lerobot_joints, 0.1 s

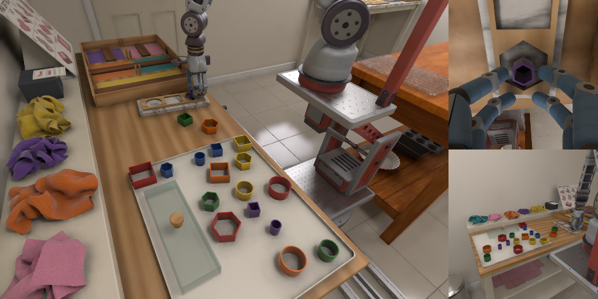R joints 40 40 123 1 17 56, 581 -288 887, 0 0 -100, -10 -100 0, 35, tips 18 -25 147, 18 26 147, -18 19 145, -18 -18 145. Torso joints 504. Base. Camera 914 527 1359, -37 -65 -67, -88 47 4
{"j1.pos": 39.5, "j2.pos": 39.8, "j3.pos": 122.7, "j4.pos": 0.7, "j5.pos": 17.5, "j6.pos": 55.6, "grip.pos": 27, "thumb_x.pos": 18.4, "thumb_y.pos": -24.9, "thumb_z.pos": 146.9, "index_x.pos": 18.4, "index_y.pos": 25.7, "index_z.pos": 146.9, "middle_x.pos": -18.4, "middle_y.pos": 18.7, "middle_z.pos": 145.2, "ring_x.pos": -18.4, "ring_y.pos": -18.3, "ring_z.pos": 145.3, "t1.pos": 503.9, "forward.pos": 0.0, "left.pos": 0.0, "turn_left.pos": 0.0}

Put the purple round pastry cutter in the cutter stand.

{"j1.pos": 39.2, "j2.pos": 37.2, "j3.pos": 123.2, "j4.pos": 0.6, "j5.pos": 19.5, "j6.pos": 56.2, "grip.pos": 27, "thumb_x.pos": 18.4, "thumb_y.pos": -25.4, "thumb_z.pos": 146.8, "index_x.pos": 18.4, "index_y.pos": 25.6, "index_z.pos": 146.4, "middle_x.pos": -18.4, "middle_y.pos": 23.9, "middle_z.pos": 146.5, "ring_x.pos": -18.4, "ring_y.pos": -24.0, "ring_z.pos": 146.6, "t1.pos": 504.0, "forward.pos": 0.0, "left.pos": -0.1, "turn_left.pos": 0.0}
